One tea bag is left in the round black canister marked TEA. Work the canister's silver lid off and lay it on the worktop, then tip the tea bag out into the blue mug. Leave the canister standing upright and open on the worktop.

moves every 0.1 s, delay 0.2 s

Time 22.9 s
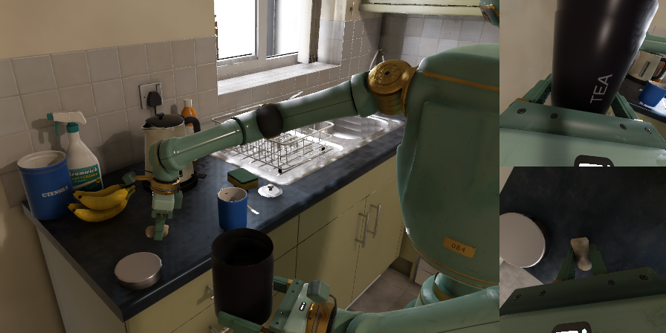C525 R440642452480598496481500598025e512581494 L492618374410499543543499590095e608589352

hold
R500499500
hold
R502494498500499500500
R505487493
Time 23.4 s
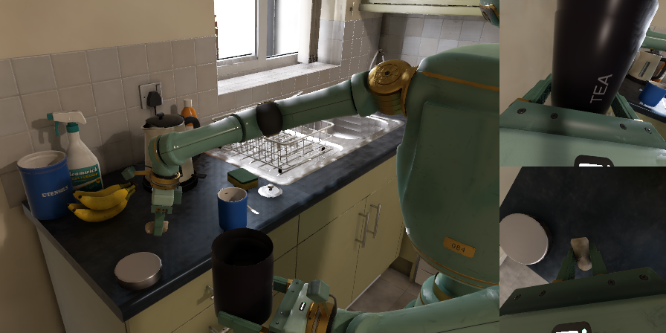C525 R440640452480598496481500598025e512580495 L492618374410499543543499590095e608589352

R511478486500497501500
R517472477499493501500
R522469470499490501500
R525468465499489501500
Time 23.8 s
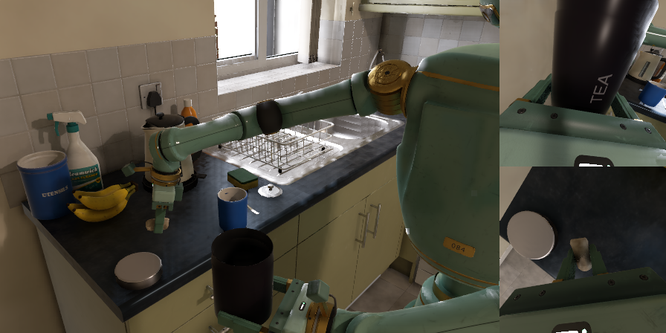C525 R442635449480598495479500598025e512579496 L492618374410499543543499590095e608589352

R526469463498488502500
R526470463498488502500
R526470463498487502500
R526470462499487501500
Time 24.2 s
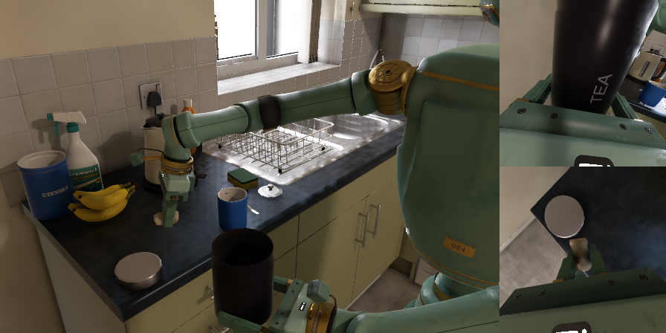C525 R452622435478597490464501593025e511576496 L492618374410499543543499590095e608589352

R526470463499487501500
R527469463498488502500
R527469464498488502500
R527470463498487502500
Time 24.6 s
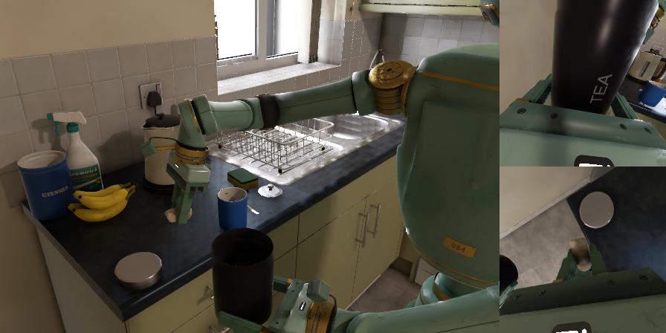C525 R462610419478596484448502585025e509574490 L492618374410499543543499590095e608589352

R526470463498487502500
R526470463499488502500
R527470462499488501500
R527473463498488501500
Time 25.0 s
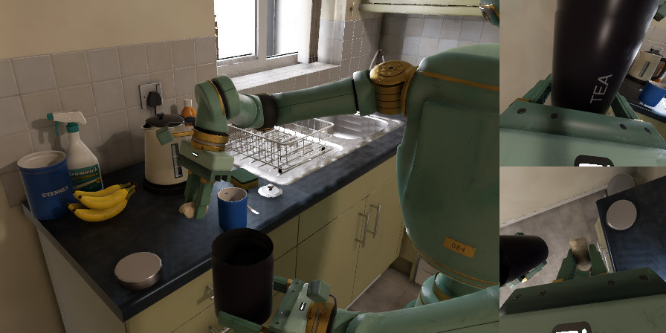C525 R473597404478595478433502574025e507571480 L492618374410499543543499590095e608589352

R528479462498488502500
R528486461498488502500
R527496462499489502500
R524506466499491502500
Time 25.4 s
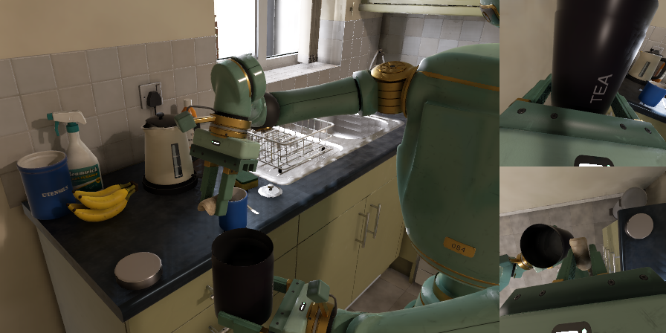C525 R484586388480594472421501562025e506567467 L492618374410499543543499590095e608589352

R519516474499494501500e507515481
R512523485499497500500e507521490
R507523493499499500500
R504519497
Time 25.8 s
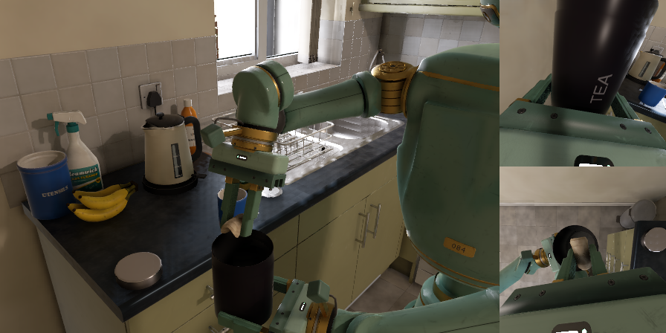C525 R493588373482593469414500551025e508569456 L492618374410499543543499590095e608589351

R502512498
R501505499
hold
hold
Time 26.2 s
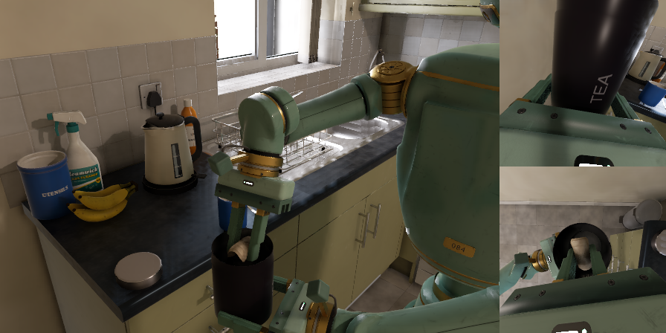C525 R495596371482593468413500550025e510575455 L492618374410499543543499590095e608589352

hold
R500500501500500500533
hold
hold
hold
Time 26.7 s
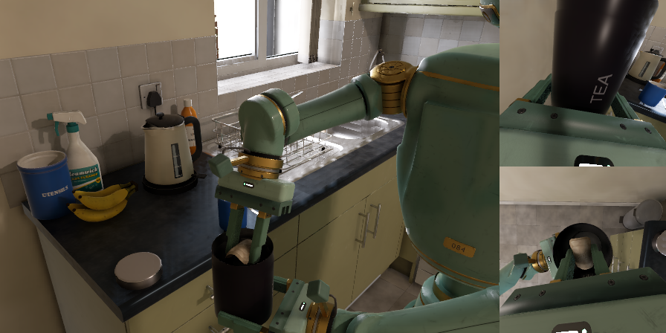C525 R495597371482593468413500550046e510575455 L492618374410499543543499590095e608589352

R501495501499500501500
R502489501496500502500
R503482503493500504500
R503478506489500506505
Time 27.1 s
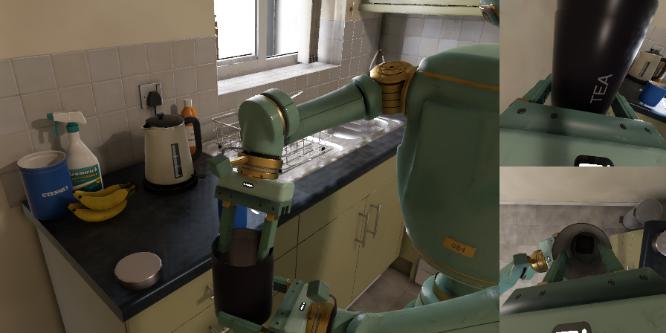C525 R495596371482593468413500550058e510575455 L492618374410499543543499590095e608589352

R505479509485500508524
R507486512481500510500
R508494514479500512522
R509498515477500513500
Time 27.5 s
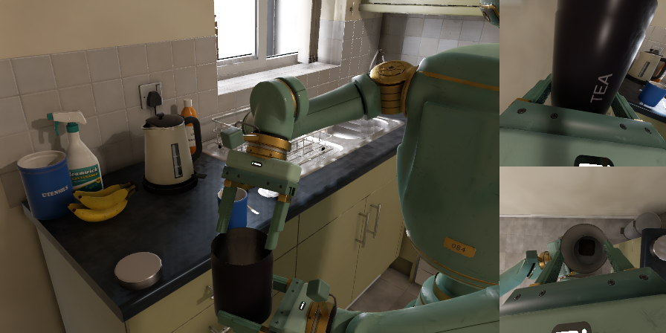C525 R497588374473583451413501550082e509579466 L492618374410499543543499590095e608589352

R508503514476500514506
R507511512476500514500
R506516509479500512500e525533542
R505517506483499510500e525528531
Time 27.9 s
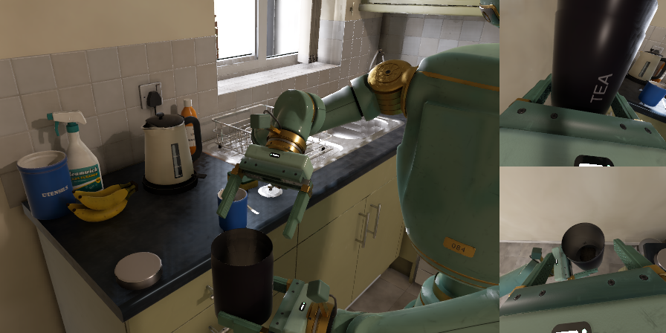C525 R500587379460560431414501550110e512588481 L492618374410499543543499590095e608589352

R503513502489499507500
R501507501
hold
hold
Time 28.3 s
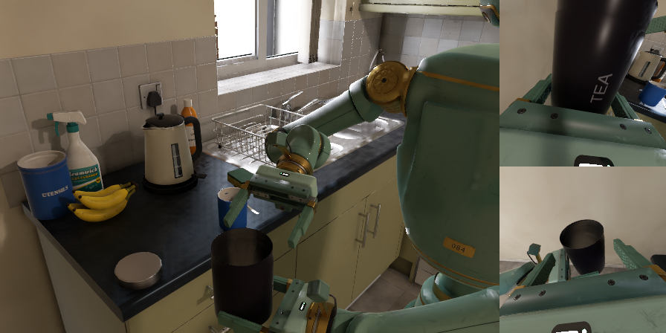C525 R501593382454536419413500549110e522599494 L492618374410499543543499590095e608589351

hold
hold
R501500500
hold
R501500500
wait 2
R498503495
R494507489
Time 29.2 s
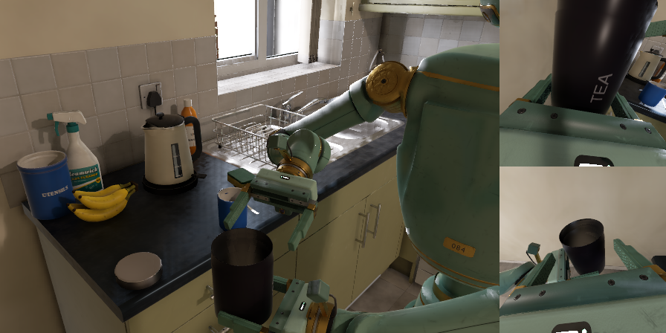C525 R501594382454535419413500549110e522599495 L492618374410499543543499590095e608589351

R490510483
R488512480
R489510479
R490506481
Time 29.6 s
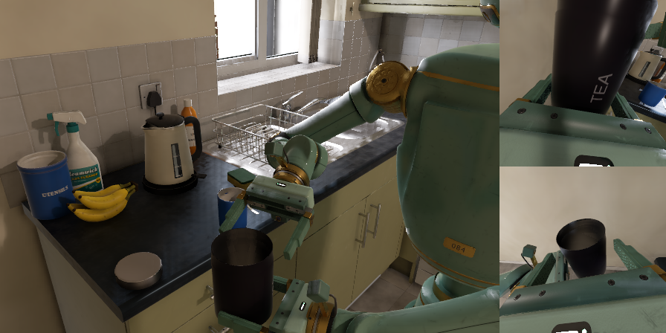C525 R499596377454535419413500549110e522601491 L492618374410499543543499590095e608589351

R492503485
R494502489
hold
hold
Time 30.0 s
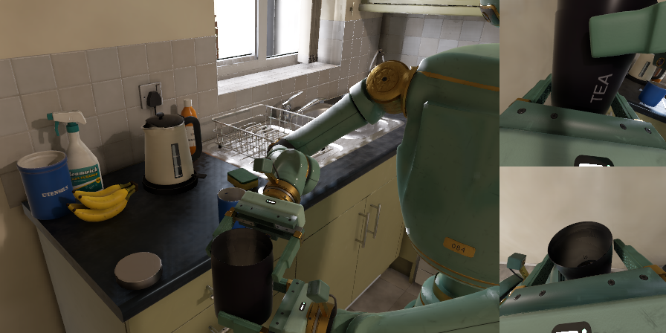C525 R494600369454535419413500549110e522602484 L492618374410499543543499590095e608589351

R500499501
R500499500500500500460
R500499500500500500460
R501500500500500500460
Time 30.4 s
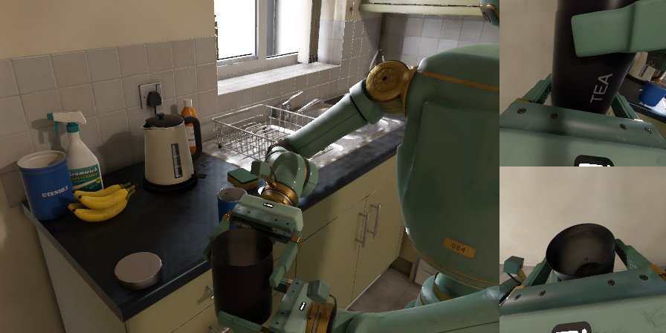C525 R493600368454535418413500549110e522603482 L492618374410499543543499590095e608589351

R501499501500500500490
R501499501500500500490
R501500500500500500490
R501500500
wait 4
L500499500500500500515
hold
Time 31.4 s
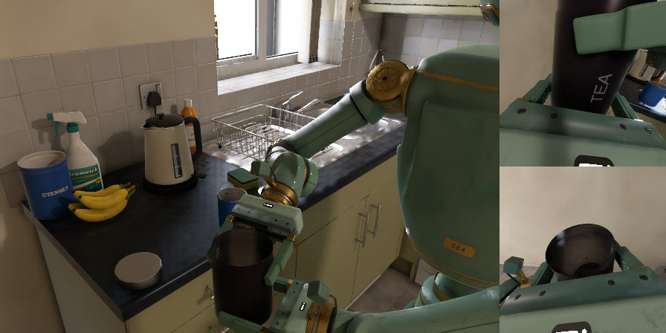C525 R493600368454535418413500549095e522603482 L492618374410499543543499590095e608589351

hold
L501500501
R496497502 L504500499
R489496505 L510500496
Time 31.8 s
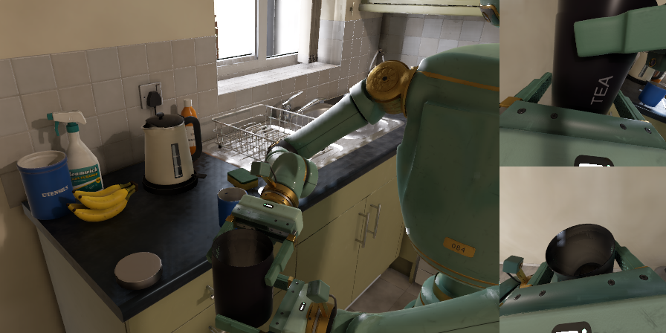C525 R493600368454535419413500549095e522603482 L492618374410499543543499590110e608589352

R482495511499502499500 L518500491
R479494517499505497500 L526499489
R481495524499509493500e500497512 L531499487500500500500
R486496529499515489500 L533499487
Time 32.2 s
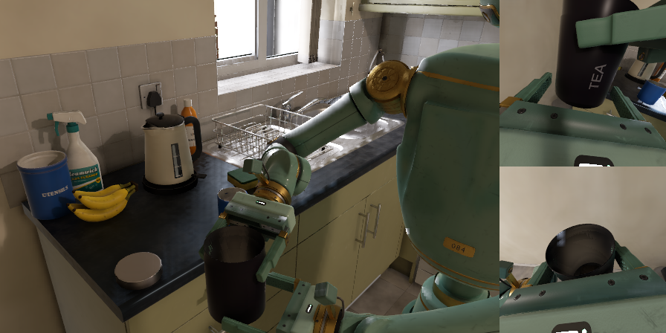C525 R488599371453535419414501551095e520599486 L497618371410499543543499590110e615590343

R491498532498519486500 L529499488
R494499533498521485500 L522499491
R495500534497522484500 L514499495
R495501533496523484500
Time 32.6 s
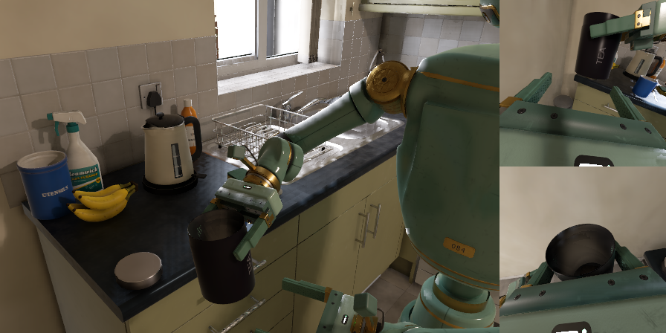C525 R483598382444541428425513565095e521600489 L508618366409500543543499591110e625592334

R495501532494523485500
R496502532493523486500e510512498
R496502532492523487500e512514497
R496502531492524488500
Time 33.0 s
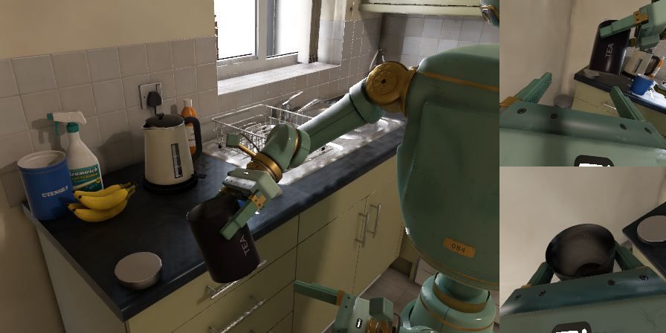C525 R480598397433551446458535584095e525604491 L511618365410499543543499590110e628592332

R496502531491524489500 L501500500
R497502530490524490500
R497502530489524491500
R497503530489524491500
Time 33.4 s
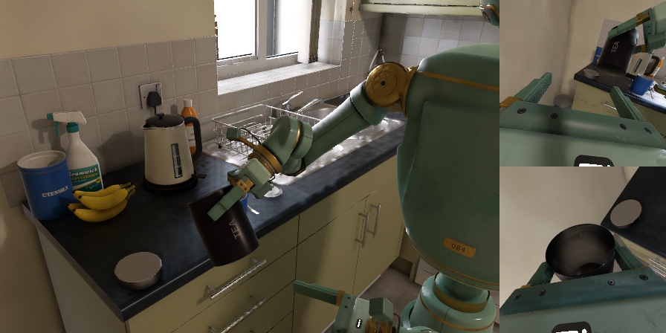C525 R479599409428557460490548587095e528608490 L511618365410499543543499590110e628592332

R497503530488524492500
R498503530487524494500
R498503530487524495500
R498504530487524497500
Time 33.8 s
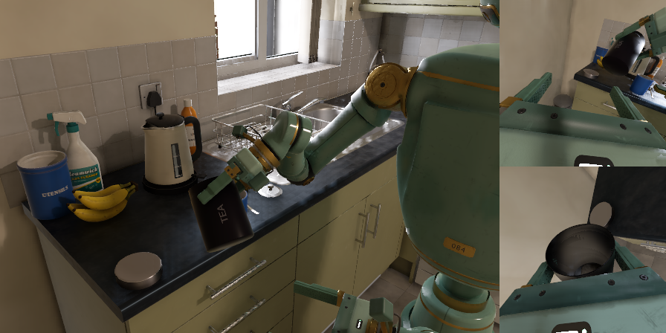C525 R477601421424560475524561575095e534614487 L511618365410499543543499590110e628592332

R498504529487524498500
R498504529486524498500
R498504529486524499500
R498504530486524501500
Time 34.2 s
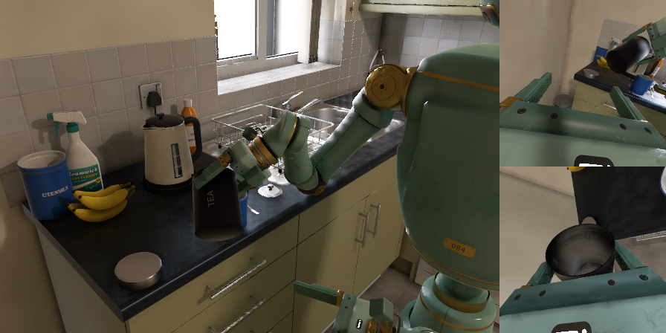C525 R476602433421561490549572550095e542620484 L511618365410499543543499590110e628592332

R498504530486524502500
R498505530486524504500
R497505530487524505500
R497505530487523505500
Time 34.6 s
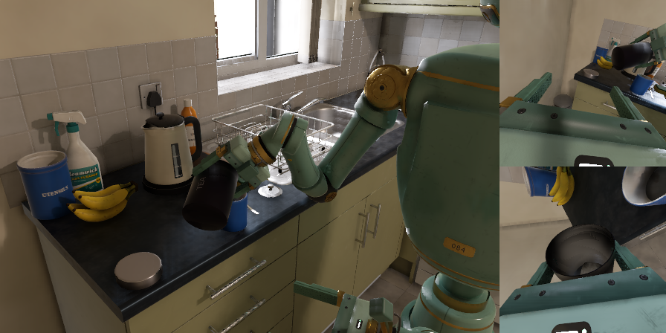C525 R475604446420560504560579516095e549624482 L511618365410499543543499590110e628592332

R498504526489520505500
R499504521491516504500
R500502513494510503500
R501501506497505501500
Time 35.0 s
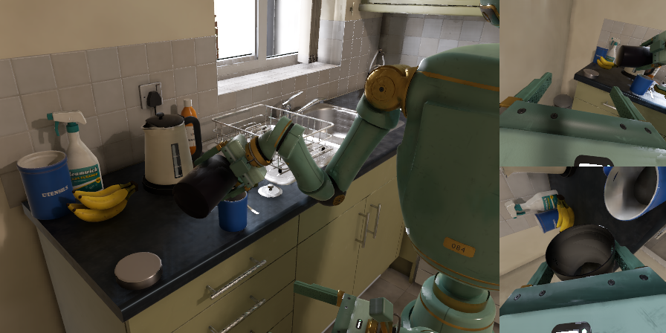C525 R474607458420556520553583482095e554627482 L511618365410499543543499590110e628592332

hold
hold
R500499500
R501499501498500502500
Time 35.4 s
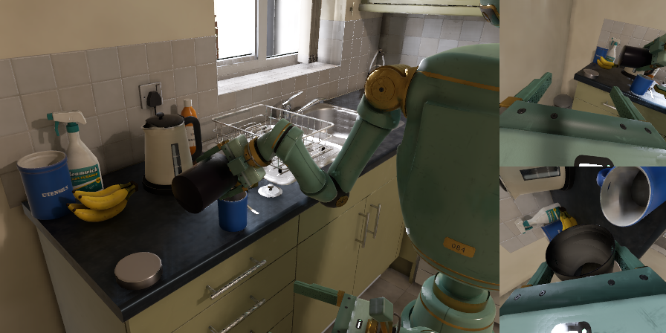C525 R474608461421556525549583473095e556628481 L511618365410499543543499590110e628592332

R503499502494500505500
R505500504490500508500
R506500506488500510500
R507501507486500511500
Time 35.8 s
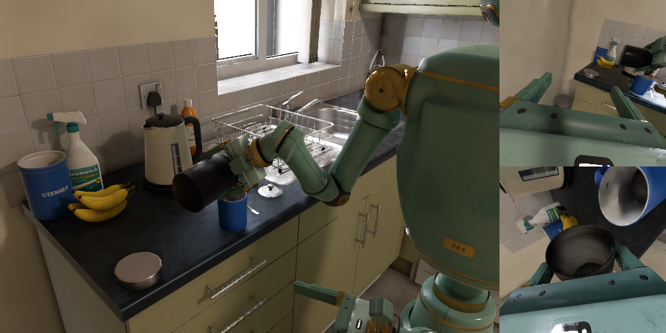C525 R475608462417552521544583467095e559628486 L511618365410499543543499590110e628592332

R507501507486500511500
R507501507486500511500e524495534
R506501507486499511500e525493532
R506501507485499511500e527493527
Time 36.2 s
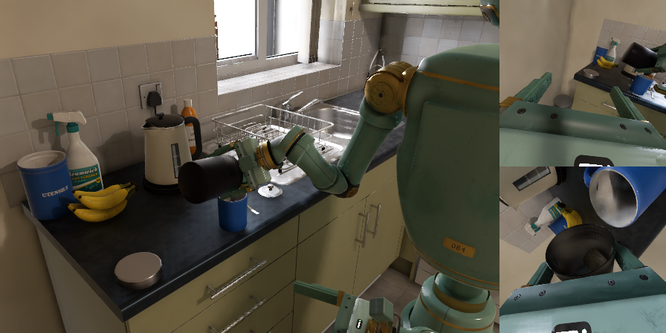C525 R478609465410542512531581450095e569627499 L511618365410499543543499590110e628592332

R506500507485500511500e528493522
R506500506486500511500e528493518
R505500506486500511500e529494513
R505501506486500511500e529496508
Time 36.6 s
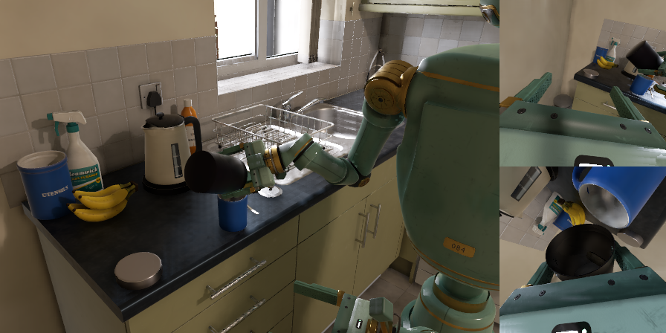C525 R480609467405530505520574436095e578625507 L511618365410499543543499590110e628592332

R505500506486499510500e528497503
R505500506487499510500e527498499
R505500506488500510500
R505500505490500508500
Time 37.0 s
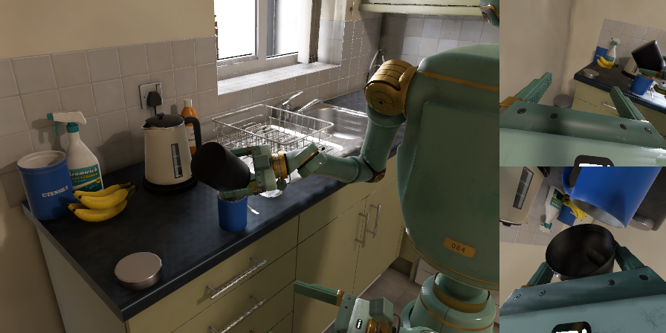C525 R481609469401516499510562422095e590624510 L511618365410499543543499590110e628592332

R504500504491500506500
R502500503494500504500
hold
R500499500499500501500
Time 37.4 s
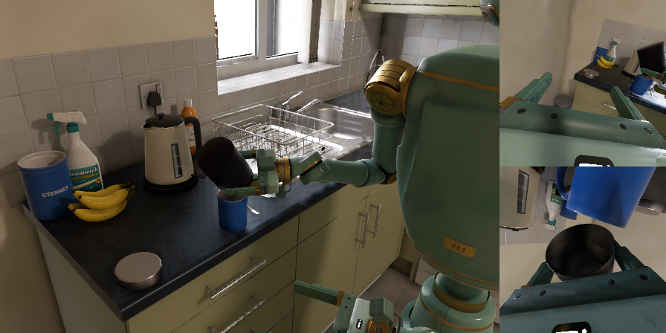C525 R483610471400505498504551414095e599624507 L511618365410499543543499590110e628592332

hold
hold
hold
hold
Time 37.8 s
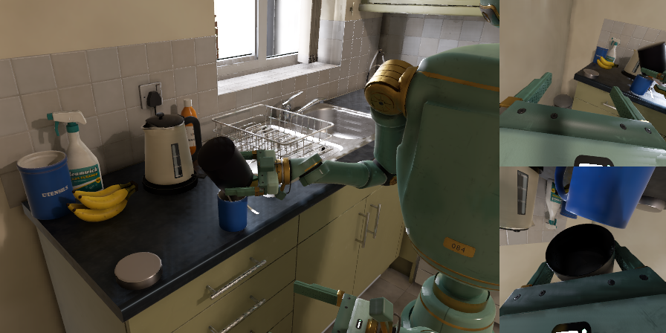C525 R483610471400504498504550413095e600624506 L511618365410499543543499590110e628592332

hold
hold
hold
hold
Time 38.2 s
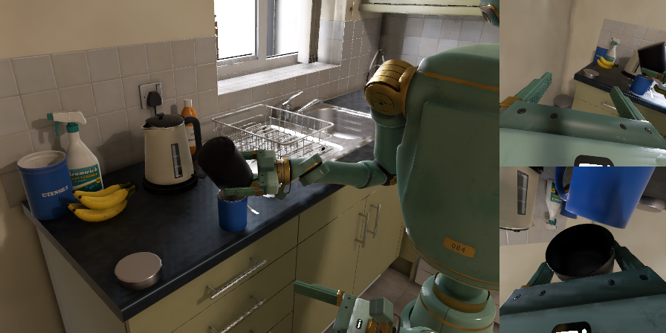C525 R483610471400504498504550413095e600624506 L511618365410499543543499590110e628592332

hold
R499498498505500496500
R496496495511500492500
R494494492518500487500
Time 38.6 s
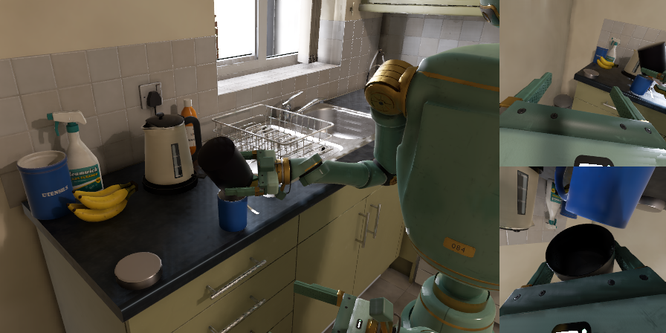C525 R483610471400504498504550414095e600624506 L511618365410499543543499590110e628592332

R493493490522500484500
R492492488525500482500
R491492488525500481500
R490492488525499481500
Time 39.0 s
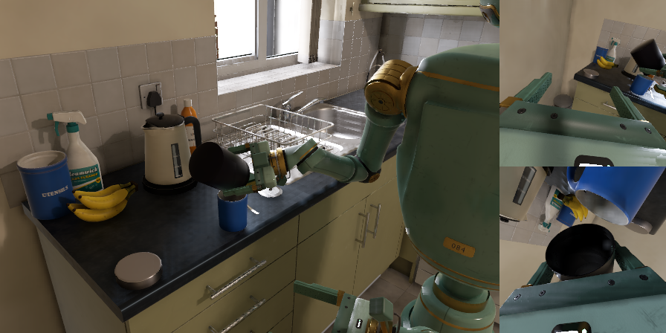C525 R480607467404527503519572434095e580625508 L511618365410499543543499590110e628592332

R488491488525498482500
R483489489524493485500e450495467
R477487491523488487500
R472487493521483489500
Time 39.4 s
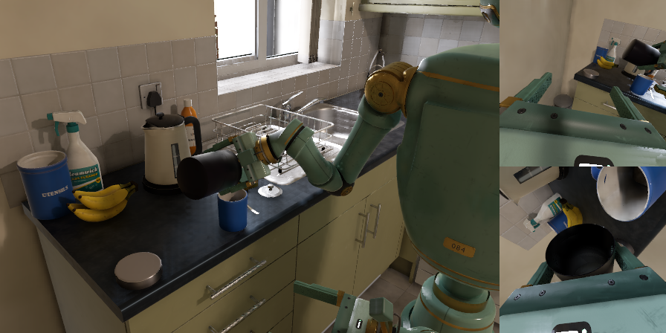C525 R475604463413547512539583460095e563627496 L511618365410499543543499590110e628592332

R470487494520480491500
R470488494520478493500
R471490493521477494500
R471492493521477496500
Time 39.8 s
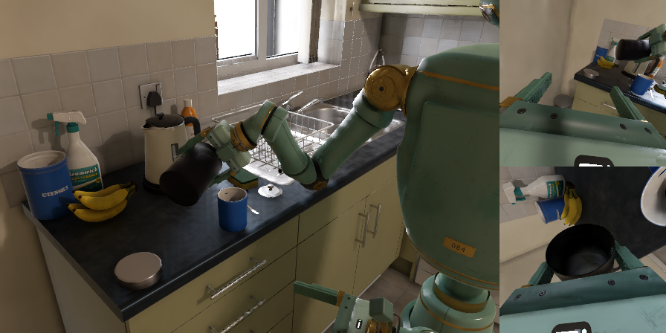C525 R463599460419558508558582499095e544620492 L511618365410499543543499590110e628592332

R471494494521477498500
R471497494521477500500
R470498493520476502500
R469499493520476504500
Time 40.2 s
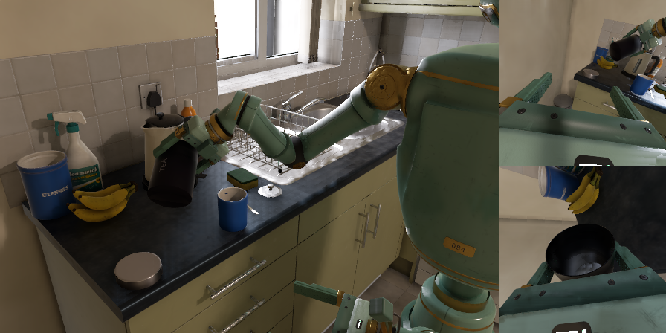C525 R451597457421562500556571543095e532607501 L511618365410499543543499590110e628592332

R469500493520476505500
R469503493521477507500
R469504493520478510500
R469507493520478512500
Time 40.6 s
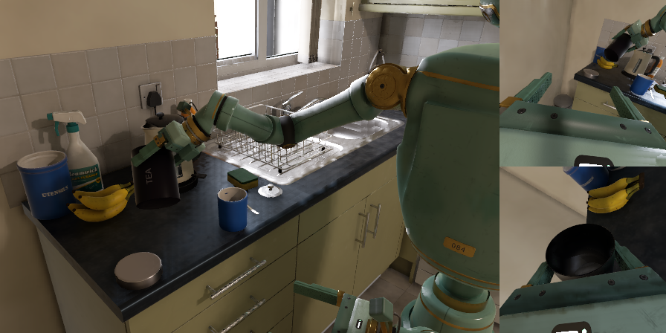C525 R435597454420559491528551581095e524592509 L511618365410499543543499590110e628592332

R467510492520478513500e496492501
R466513492519479515500e495497495
R465515491518480517500
R468519491516482517500
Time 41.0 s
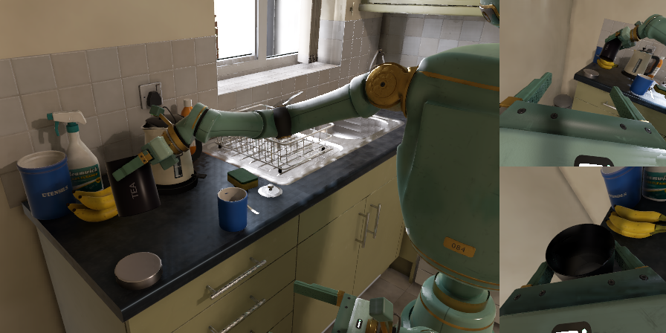C525 R423600451415550483498529596095e522588509 L511618365410499543543499590110e628592332

R473524492514484515500
R483531494510489510500
R491535497505494506500
R498535498502497503500
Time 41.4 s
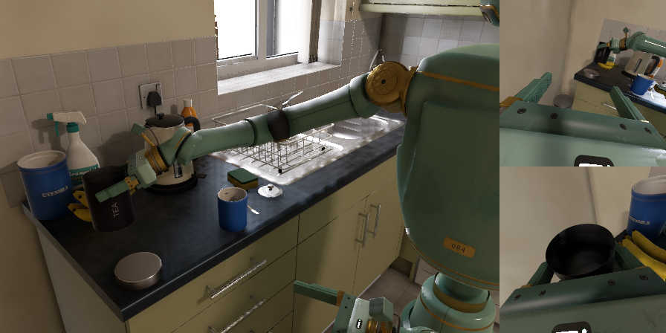C525 R410609448411537472472504596095e520588505 L511618365410499543543499590110e628592332

R501530498
R502522499
R502513499
R502506500
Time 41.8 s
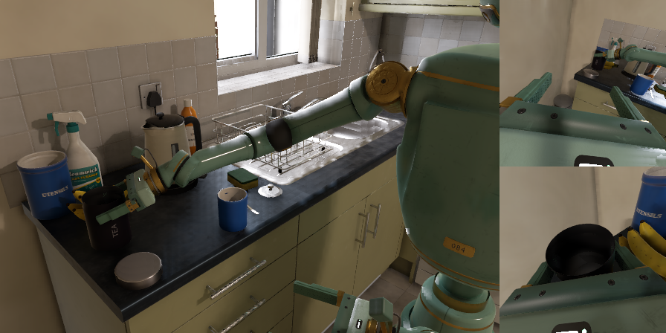C525 R408622448411535470468499595095e520593500 L511618365410499543543499590110e628592332

hold
hold
hold
R501499500500500500515
hold
